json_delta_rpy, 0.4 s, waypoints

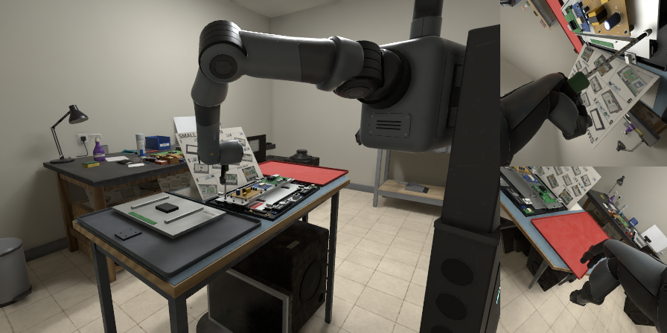R 471 -515 184, 0 0 -100, 84 54 0, 63, tips 16 7 123, 27 86 125, 6 86 125, -16 86 121. L 625 293 180, 96 25 -13, -23 96 13, 0, tips 23 -35 95, 24 -40 69, 6 -38 66, -13 -38 59. Base. Camera -272 773 370, 79 -58 -22, -59 -81 -1

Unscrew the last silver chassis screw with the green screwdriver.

{"right": {"position": {"x": -0.1, "y": -0.1, "z": 0.1}, "thumb": {"thumb_x": 0.2, "thumb_y": 0.6, "thumb_z": 0.0}, "index": {"index_x": 0.2, "index_y": -0.7, "index_z": 0.0}, "middle": {"middle_x": 0.0, "middle_y": 0.6, "middle_z": -0.2}, "ring": {"ring_x": -0.3, "ring_y": 0.0, "ring_z": 0.0}}, "left": {"position": {"x": -11.2, "y": 30.4, "z": -0.3}, "rotation": {"roll": 0.1, "pitch": -0.3, "yaw": 26.4}, "thumb": {"thumb_x": 0.1, "thumb_y": -1.1, "thumb_z": -0.9}, "index": {"index_x": 0.0, "index_y": -0.5, "index_z": -2.6}, "middle": {"middle_x": 0.0, "middle_y": -2.2, "middle_z": -5.0}, "ring": {"ring_x": 0.1, "ring_y": -2.1, "ring_z": -2.1}}}
